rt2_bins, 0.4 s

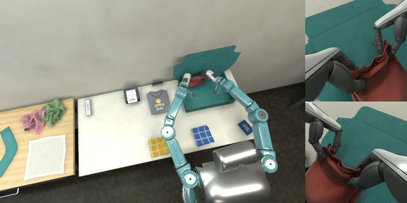R 852 -45 167, 49 40 -77, 72 31 62, 3, tips 15 33 126, 21 52 126, 4 51 127. L 857 57 170, 51 -37 -78, -74 28 -62, 5, tips 17 -25 123, 21 -45 124, 4 -45 124. Base. Camera 155 403 1344, 43 -3 -90, -17 -98 -5

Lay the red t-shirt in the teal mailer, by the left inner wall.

0 107 128 110 126 131 127 255 128 128 128 128 128 128 128 128 128 107 128 110 128 130 129 255 128 128 128 128 128 128 128 128 128 128 128 128
